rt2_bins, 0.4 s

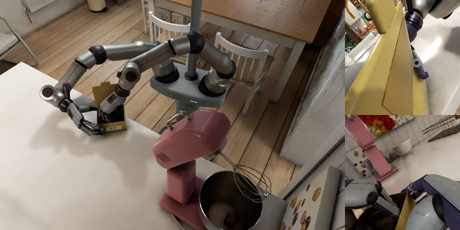R 599 -208 47, -49 75 -43, 84 55 0, 106, tips 17 -14 135, 28 116 137, 5 105 138, -17 105 134. L 564 -180 30, 3 -2 -100, -85 53 -3, 18, tips 16 -23 137, 25 -79 138, 5 -36 99, -11 -31 88. Camera 1096 345 902, -58 -25 -78, -39 92 0

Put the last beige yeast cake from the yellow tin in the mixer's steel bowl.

0 128 128 128 128 128 128 32 128 128 128 128 128 128 128 128 128 128 128 128 128 128 128 128 128 128 235 128 125 128 128 132 128 128 128 128 128 128 128
